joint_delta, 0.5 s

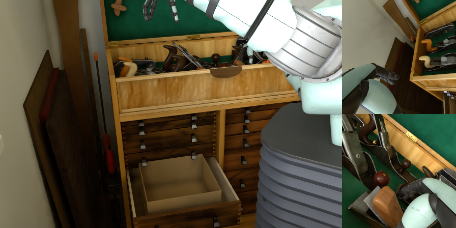R joints 23 13 37 121 48 -120 59, 466 -445 474, 14 16 -98, 76 -65 0, 76, tips 12 -4 104, 17 85 105, 4 85 105. L joints 127 41 -86 91 110 -93 108, 561 -14 728, 0 0 -100, -100 0 0, 81, tips 13 10 103, 18 -89 104, 3 -90 105. Torso joints 175. Camera -48 852 926, 51 -74 -44, -83 -55 -3

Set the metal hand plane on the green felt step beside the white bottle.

R675468592569642144618499t500499500i500499500m499498500 L500500500501500500500500
